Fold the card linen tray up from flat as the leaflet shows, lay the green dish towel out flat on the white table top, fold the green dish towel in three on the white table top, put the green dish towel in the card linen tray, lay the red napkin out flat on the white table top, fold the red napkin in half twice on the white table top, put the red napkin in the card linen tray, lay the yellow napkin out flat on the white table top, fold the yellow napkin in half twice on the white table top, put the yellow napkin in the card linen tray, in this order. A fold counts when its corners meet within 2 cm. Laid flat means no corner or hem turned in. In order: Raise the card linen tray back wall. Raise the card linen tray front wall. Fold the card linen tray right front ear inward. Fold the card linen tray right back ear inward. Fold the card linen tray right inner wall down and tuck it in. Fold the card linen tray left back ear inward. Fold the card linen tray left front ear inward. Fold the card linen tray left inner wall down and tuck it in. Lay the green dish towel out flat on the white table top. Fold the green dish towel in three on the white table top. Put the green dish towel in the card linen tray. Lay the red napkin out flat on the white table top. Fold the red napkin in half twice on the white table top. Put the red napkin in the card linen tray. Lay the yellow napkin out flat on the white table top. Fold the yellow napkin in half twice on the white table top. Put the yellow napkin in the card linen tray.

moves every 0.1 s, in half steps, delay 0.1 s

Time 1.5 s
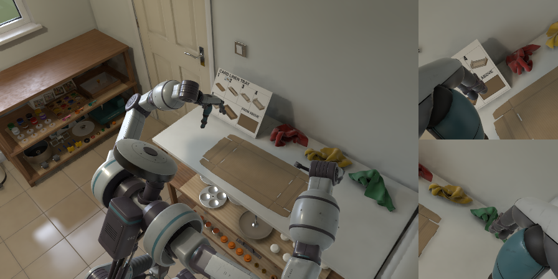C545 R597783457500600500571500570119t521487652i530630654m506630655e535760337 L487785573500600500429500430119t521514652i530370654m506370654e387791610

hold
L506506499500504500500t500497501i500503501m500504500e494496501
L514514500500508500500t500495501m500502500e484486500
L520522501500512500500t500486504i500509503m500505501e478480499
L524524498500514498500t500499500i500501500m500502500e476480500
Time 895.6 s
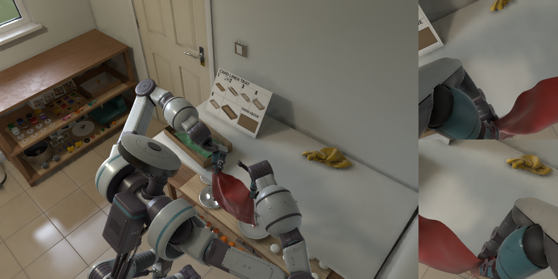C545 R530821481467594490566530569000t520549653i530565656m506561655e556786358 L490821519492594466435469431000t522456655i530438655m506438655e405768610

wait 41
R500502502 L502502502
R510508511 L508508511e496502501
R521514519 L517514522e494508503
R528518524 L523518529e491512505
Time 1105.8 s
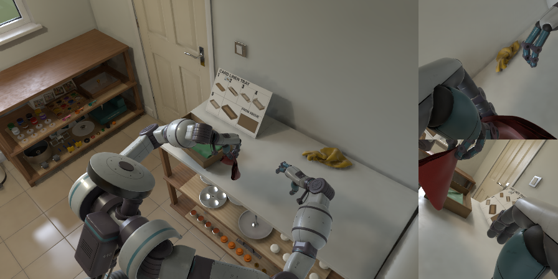C545 R572839510480590539459456580100t521498653i530618654m506618654e546820373 L510811534513599507413515453001t522457654i530436655m505434655e404820581

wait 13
L487496520498506502500
L474492542499512504500
L465490560497514507500
L463494562497514507500
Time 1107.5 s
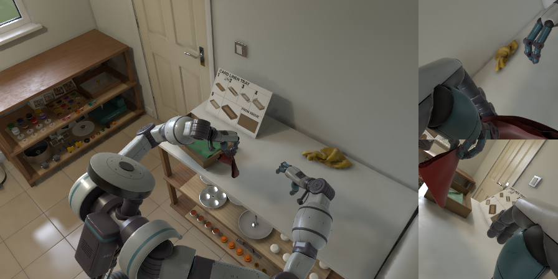C545 R572839510480590539459456580100t521498653i530618654m506618654e546820373 L507810539511599506410513458001t522457654i530436655m505434655e400820583

L463494562497514507500
L463494562497514507500
L458492567497514507500e434494518
L454492570497516507500e430492517
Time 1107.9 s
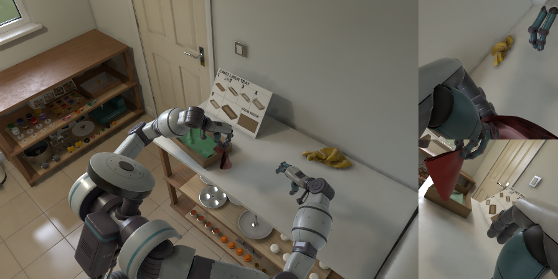C545 R572839510480590539459456580100t521498653i530618654m506618654e546820373 L499809551507600503406507467001t522457654i530436655m505434655e388821587

R498500500 L447494575497516507500
L443496577497516507500
L442500584497514509500
L441498588499514508500
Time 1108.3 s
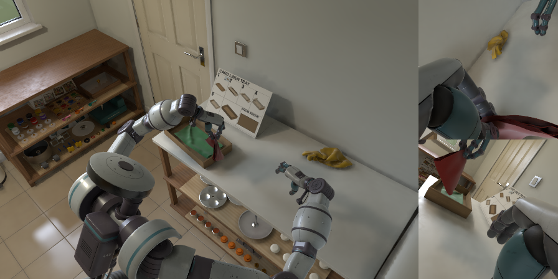C545 R572839510480590539459456580100t521498653i530618654m506618654e546819373 L487808567502600501403502478002t522457654i530436655m505434655e373820590

L439498588499512508500
L434498587499512508500
L432498587499514508500
L430498587499514508500
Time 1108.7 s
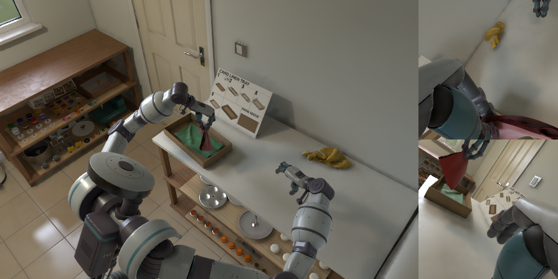C545 R572839510480590539459456580100t521498653i530618654m506618654e546819373 L474808585497600500401497487002t522457654i530436655m505434655e360819591

L428498588499514508500e444484503
L424500588499512508500
L426498584499512508500
L429498578499510508500
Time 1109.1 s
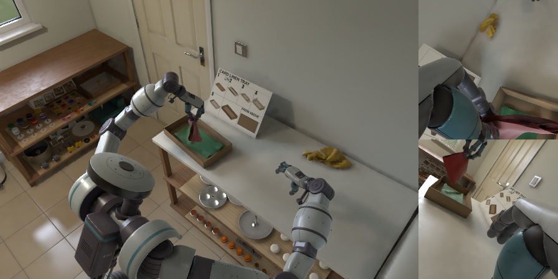C545 R572839510480590539459456580100t521498653i530618654m506618654e546820373 L459808603492600500400492497002t522457654i530436655m505434655e348816591

L432502571499508508500
L433504567501508508500
L435504563501508508500
L434502561501506508500e469484497
